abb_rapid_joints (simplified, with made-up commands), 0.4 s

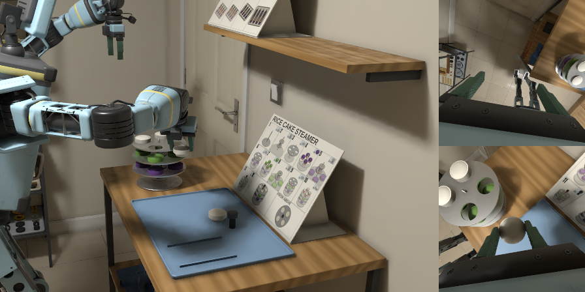R joints 114 65 -96 108 -80 61 -12, 505 -271 188, 30 40 -87, 80 -60 0, 53. L joints 135 45 -88 81 -72 115 -139, 481 309 404, 0 0 -100, 0 -100 0, 110. Torso joints 484. Base. Camera -163 -1718 725, 46 83 -32, 88 -48 2
T_ROB_R: MoveAbsJ [113.5,65.0,-96.1,108.0,-80.5,60.9,-11.7], v10, fine, tool0;
T_ROB_R: g_MoveTo 53.5;
T_ROB_L: MoveAbsJ [134.8,45.0,-88.1,81.1,-71.7,115.1,-139.4], v10, fine, tool0;
T_ROB_L: g_MoveTo 110.0;
Set_torso [484.2];
Set_base [0.0,0.0,0.0];

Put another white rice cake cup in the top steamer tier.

T_ROB_R: MoveAbsJ [115.5,51.0,-95.9,104.3,-83.0,60.7,-0.2], v300, fine, tool0;
T_ROB_R: g_MoveTo 50.3;
T_ROB_L: MoveAbsJ [134.5,45.1,-88.2,81.1,-71.7,114.9,-139.4], v10, fine, tool0;
Set_torso [485.2];
Set_base [0.0,-0.1,0.0];
